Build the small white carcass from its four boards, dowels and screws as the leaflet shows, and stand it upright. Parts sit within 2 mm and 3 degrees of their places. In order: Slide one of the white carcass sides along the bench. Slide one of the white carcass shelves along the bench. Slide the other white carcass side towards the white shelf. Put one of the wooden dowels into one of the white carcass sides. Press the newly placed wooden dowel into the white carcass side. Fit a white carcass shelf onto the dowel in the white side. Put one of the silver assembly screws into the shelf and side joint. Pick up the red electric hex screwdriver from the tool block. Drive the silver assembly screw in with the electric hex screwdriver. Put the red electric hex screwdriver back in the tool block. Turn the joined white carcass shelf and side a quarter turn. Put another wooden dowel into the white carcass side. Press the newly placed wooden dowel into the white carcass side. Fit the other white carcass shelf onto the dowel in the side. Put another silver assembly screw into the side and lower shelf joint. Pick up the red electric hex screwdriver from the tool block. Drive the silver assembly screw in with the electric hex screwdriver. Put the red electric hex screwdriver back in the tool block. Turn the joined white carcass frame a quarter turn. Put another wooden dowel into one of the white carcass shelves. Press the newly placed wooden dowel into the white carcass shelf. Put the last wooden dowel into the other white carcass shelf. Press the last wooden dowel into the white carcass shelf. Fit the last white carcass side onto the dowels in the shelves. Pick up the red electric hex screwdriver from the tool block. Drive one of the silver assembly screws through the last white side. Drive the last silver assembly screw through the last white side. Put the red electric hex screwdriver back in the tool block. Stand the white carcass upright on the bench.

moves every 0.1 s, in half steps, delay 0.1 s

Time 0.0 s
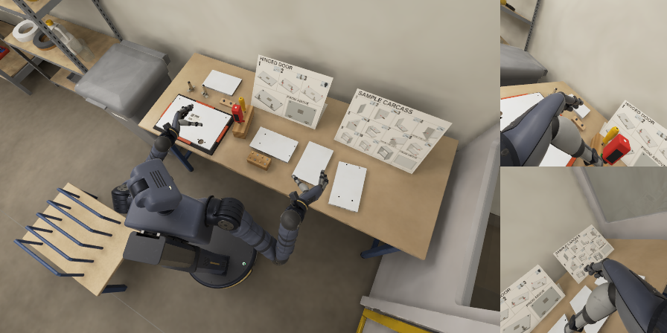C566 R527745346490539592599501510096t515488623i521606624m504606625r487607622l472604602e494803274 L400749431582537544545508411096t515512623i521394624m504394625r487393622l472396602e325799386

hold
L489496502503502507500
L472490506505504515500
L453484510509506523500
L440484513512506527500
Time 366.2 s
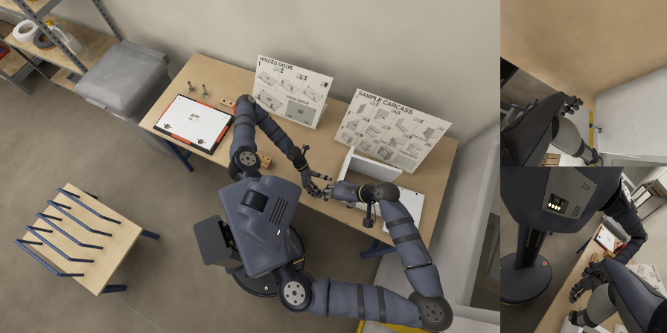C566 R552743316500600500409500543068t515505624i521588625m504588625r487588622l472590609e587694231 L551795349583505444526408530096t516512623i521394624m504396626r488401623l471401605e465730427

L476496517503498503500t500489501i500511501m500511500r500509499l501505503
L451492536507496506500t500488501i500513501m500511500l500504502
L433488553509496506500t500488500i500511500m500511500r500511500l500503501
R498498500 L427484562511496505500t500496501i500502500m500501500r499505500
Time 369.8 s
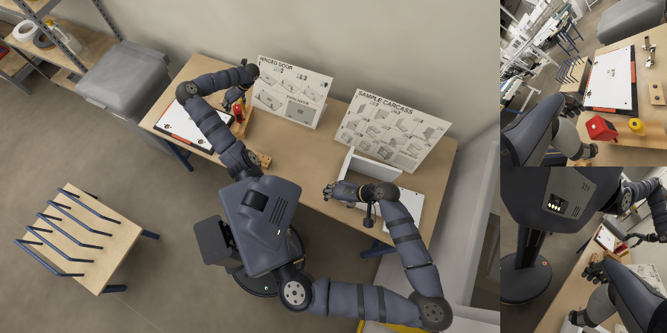C566 R552743316500600500409500543068t515505624i521588625m504588625r487588622l472590609e587694231 L448756449501600498598499519065t515493624i521413625m504413625r488412622l473413610e420678404

hold
hold
hold
hold
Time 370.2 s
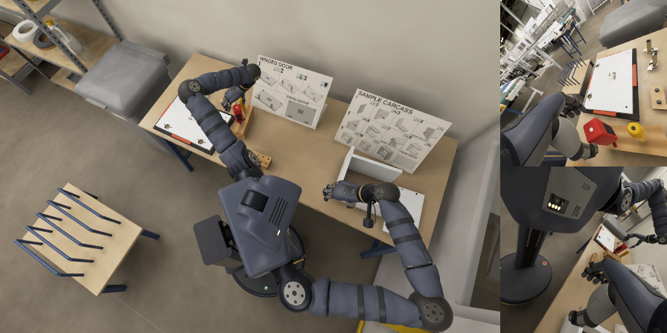C566 R552743316500600500409500543068t515505624i521588625m504588625r487588622l472590609e587694231 L447756450499600499598502519065t515493624i521413625m504413625r488412622l473413610e421678405

L503522497502500500500
L506544491504500501500
L504554493504500501500
L500554498
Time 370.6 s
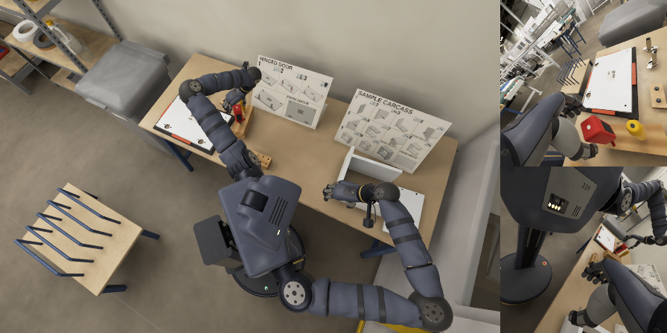C566 R552743316500600500409500543068t515505624i521588625m504588625r487588622l472590609e587694231 L448761449498600500598502519065t515493624i521413625m504413625r488412622l473413610e422679406

L500548502
L498542502
L498536500
L500530498
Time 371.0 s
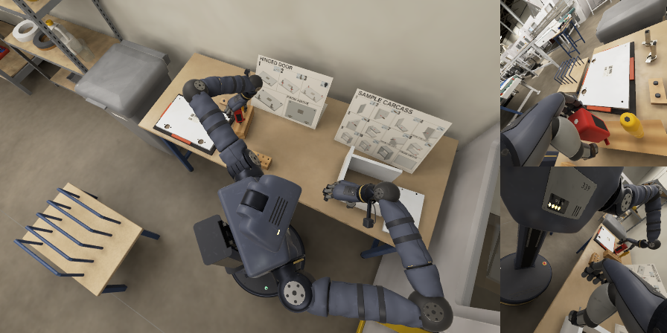C566 R552743316500600500409500543068t515505624i521588625m504588625r487588622l472590609e587694231 L448772449498600501598502519065t515493624i521413625m504413625r488412622l473413610e423683409

L500526500
L500524500
hold
hold
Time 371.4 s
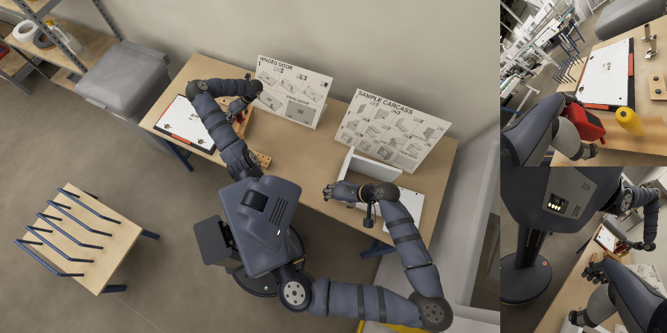C566 R552743316500600500409500543068t515505624i521588625m504588625r487588622l472590609e587694231 L448779449498600501598502519065t515493624i521413625m504413625r488412622l473413610e425686411

L500500500
hold
Lt500496500i500505501m500504500r500504500l500501499
Lt500495500i500506501m500505500r500505500l500502499
Lt500495500i500506500m500505500r500505500
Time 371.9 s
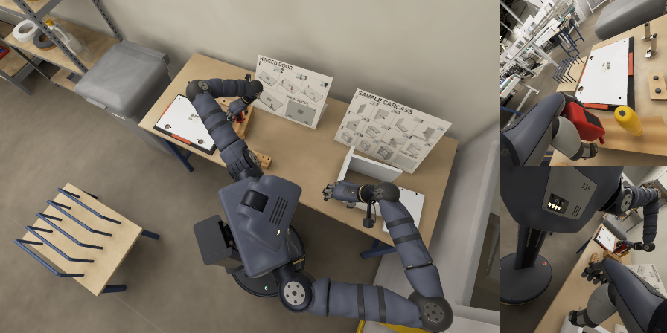C566 R552743316500600500409500543068t515505624i521588625m504588625r487588622l472590609e587694231 L448779449498600501598502519061t515491624i521415625m504415625r488415622l473414610e425686412

Lt500495500i500504500m500505500r500505500l499500499
Lt500496500i500505500m500505500r500505500l499503500
Lt500496500i500505500m500505500r500505500l500505500
Lt500496500i500505500m500505500r500505500
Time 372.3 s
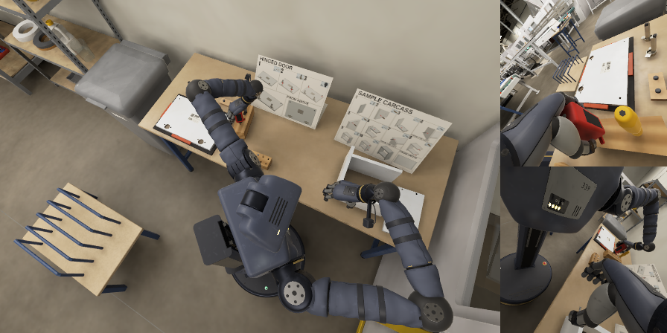C566 R552743316500600500409500543068t515505624i521588625m504588625r487588622l472590609e587694231 L448779449498600501598502519049t515486624i521422626m504422625r488421622l472417609e425686412

Lt500496500i500505500m500505500r500505500l500504500
Lt500496500i500505500m500505500r500505500l500505500
Lt500496500i500506500m500505500r500505500l500505500
Lt500499500i500501500m500501500r500506500l500506500
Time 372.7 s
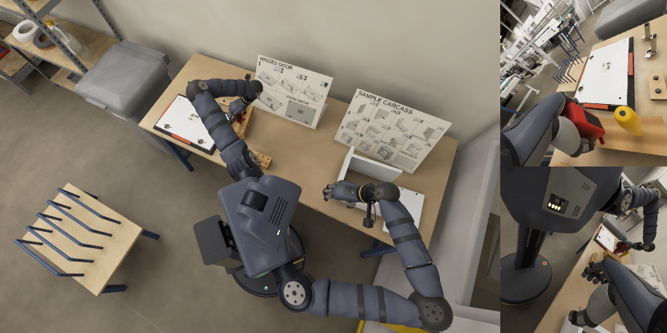C566 R552743316500600500409500543068t515505624i521588625m504588625r487588622l472590609e587694231 L448779449498600501598502519040t515482624i521427626m504427626r488427622l473423609e425686412

Lt502480496i500510498m500504498l500506500
Lt504462487i500519494m500509496l500505500
Lt506451478i500527490m500514495
Lt505454479i499528490m500515495
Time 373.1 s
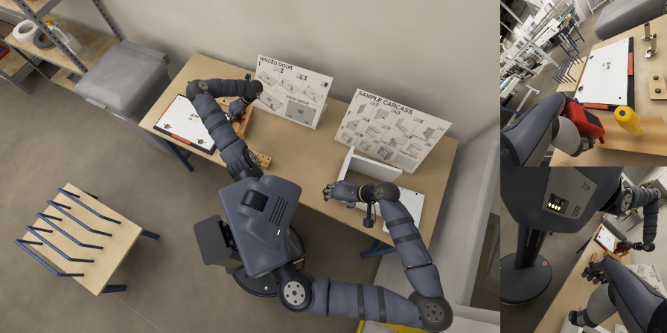C566 R552743316500600500409500543068t515505624i521588625m504588625r487588622l472590609e587694231 L448779449498600501598502519036t515478624i521427626m504427625r488432622l472430609e425686412

Lt505454478i499531489m500518494r500503500l500503500
hold
Lm501518494
hold
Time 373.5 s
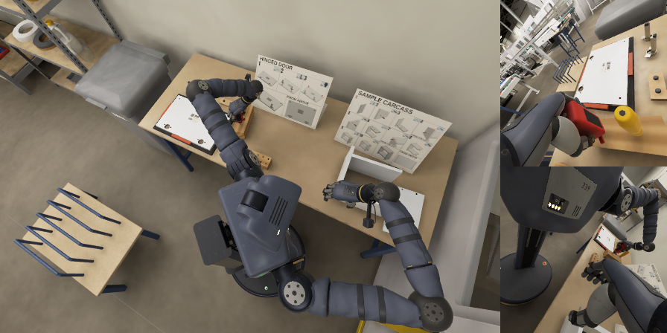C566 R552743316500600500409500543068t515505624i521588625m504588625r487588622l472590609e587694231 L448779449498600501598502519035t515477624i524428626m504427625r488435622l472433609e425686412

hold
hold
L498498498
hold
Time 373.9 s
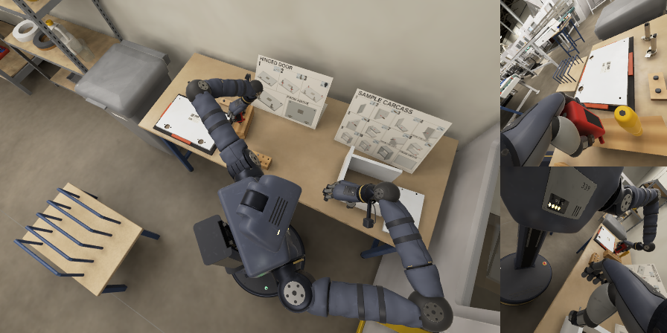C566 R552743316500600500409500543068t515505624i521588625m504588625r487588622l472590609e587694231 L448779449498600501598502519035t515477624i524428626m505426625r488435622l472433609e425686412

hold
hold
L500488500
L500478500
L500470500t507454478m500519494
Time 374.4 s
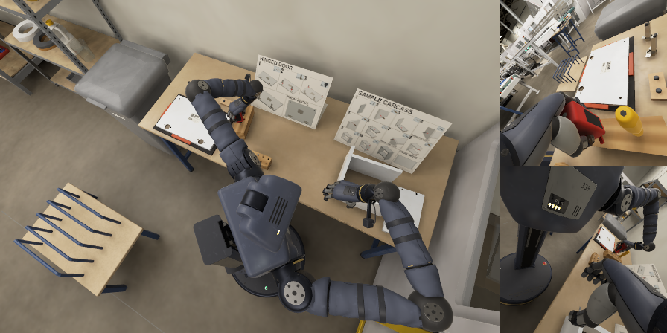C566 R552743316500600500409500543068t515505624i521588625m504588625r487588622l472590609e587694231 L448778449498600501598502519035t515477624i524428626m505426626r488435622l472433609e425686411

L500464498
L500460498
L500458500
L500452500
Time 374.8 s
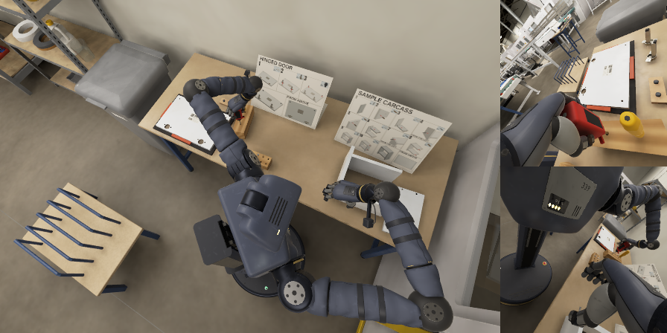C566 R552743316500600500409500543068t515505624i521588625m504588625r487588622l472590609e587694231 L448771449498600501598502519035t515477624i524428626m506426626r488435622l472433609e423682409

L500446500t508454478i496531488e489486483
L500444498
L500450498
L500468498
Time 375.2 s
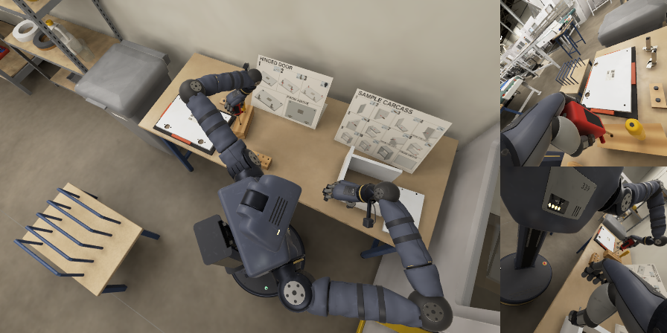C566 R552743316500600500409500542068t515505624i521588625m504588625r487588622l472590609e587694231 L448760449498600501598502519035t516477624i524428626m506427626r488435622l472433609e421679405

L500488500
hold
hold
R502490519503506507500t500505500i500496500m500496500r500496500l500495500 L518502483493502492500
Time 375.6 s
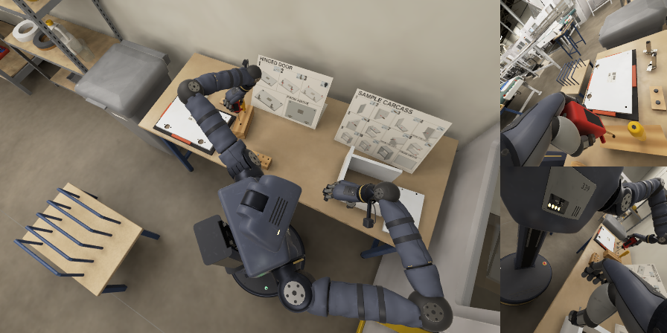C566 R552743316500600500409500543068t515505624i521588625m504588625r487588622l472590609e587694231 L448757449498600501598502519035t517478624i524428626m506427626r488435622l472433609e421677404

R502482535505514515500t500506500m500495500r500495500 L538504465485502484500
R504486540504518521500i500495500m500495500r500495500l500495500 L553506454482502480500
R506498536503522525500t500505500i500495500m500495500r500495500l500496500 L561510446479500475500
R507510526505524526500t500504500i500495500m500495500r500496500 L567514439477500473500
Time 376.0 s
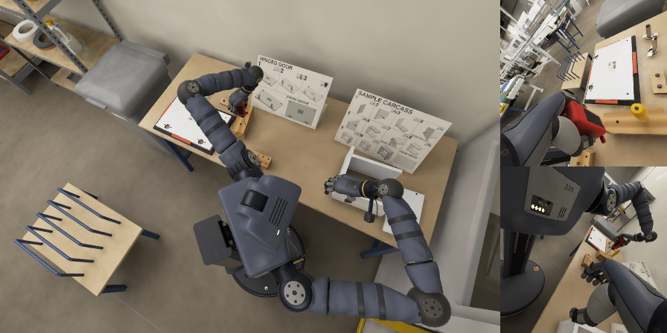C566 R552741323490599502414490550059t515510624i521584625m504584625r487584622l472585609e588696234 L455758443508599492598494518035t517478624i524428626m506427626r488435622l472433609e420679404

R507518516505524526500t500505500i500497500m500499500 L566516435477500473500
R507526508503524525500t501518497i500491499m500495499 L563520430479498473500
R507532504503524525500t500505500i500497500m500498500 L561524427480496471500
R508536502503526525500t500496500i500501500m500499500 L555528426480496471500
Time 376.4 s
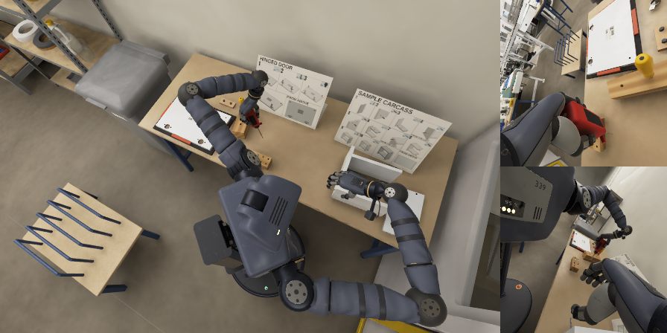C566 R553744327472596508428473564045t515519624i521578625m504580625r488580622l472582609e589704232 L471762428528593476595477521035t517478624i524428626m506427626r488435622l472433609e419683406

R508540500503526523500t499490501 L549530427477496473500
R511542498502526521500 L542532429477494473500
R511542496500528520500i500501500 L537532432477494473500
R511542496500530518500 L532532437477494473500
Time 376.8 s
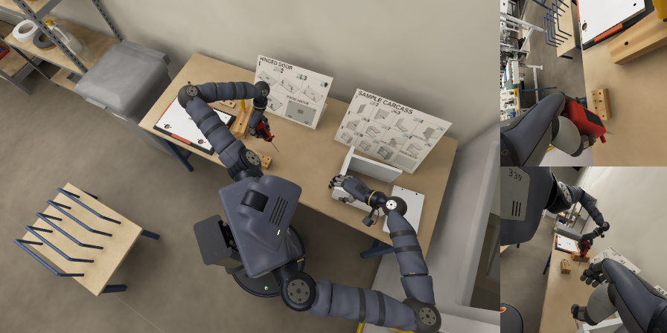C566 R554753328457589516448461576048t515515624i521578625m504579625r488580622l472582609e588714225 L483769412548580464587462530035t518478624i524428626m506427626r488435622l472433609e417687406

R515542497500532516500 L529534441477494473500t506454478i495532488
R516538500501532513500 L527534442477492473500
R518536502500532510500 L527534444477492473500
R520534504498534510500 L526534446480494471500t500454478i505530490m501515494
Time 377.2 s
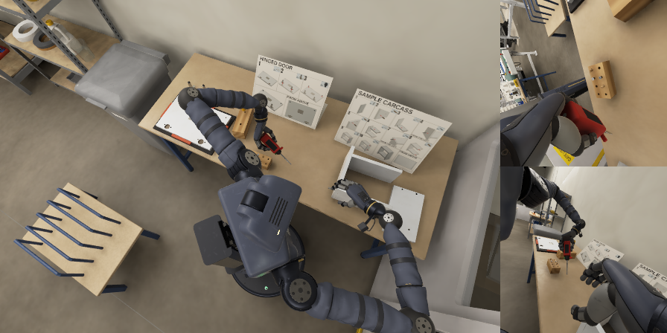C566 R557761328451583527473456586049t515514624i521579625m504579625r488580622l472582609e586721218 L490776398565561455576450542033t523477624i515427625m503430625r488435622l472433609e416691407

R521530507498536508500 L526536448482492471500t495455478
R525526509497534503500 L526536448482492471500
R530522513494534501500 L526538446482492471500t493455479i501532489
R535518516491534502500 L528538449482492469500
